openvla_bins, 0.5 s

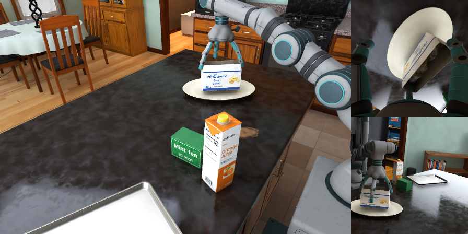R 214 -268 1174, 4 85 53, 4 53 -85, 184, tips 0 -107 178, 96 54 177, -95 54 177. Camera 571, -2 -83 -55

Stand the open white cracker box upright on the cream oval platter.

127 141 139 128 128 128 253 128 128 128 126 128 127 130 128 128
